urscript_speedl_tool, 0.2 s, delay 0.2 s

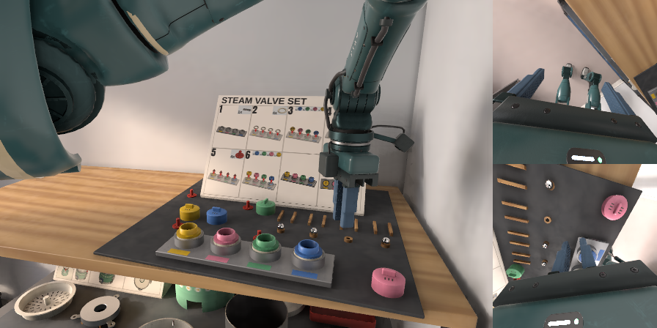R 166 234 512, -1 100 0, 15 0 -99, 20. L -595 84 495, 0 100 0, 96 0 28, 110. Base. Camera 1141, 0 26 97, 100 1 0

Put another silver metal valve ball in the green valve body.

speedl(in_tool([0.190, -0.044, 0.056, 0.02, 0.03, 0.00]), a=5) # right
rq_move(196) # right
speedl(in_tool([0.000, 0.000, 0.000, 0.00, 0.00, 0.00]), a=5) # left
rq_move(0) # left
set_base([0.000, 0.000, 0.00])
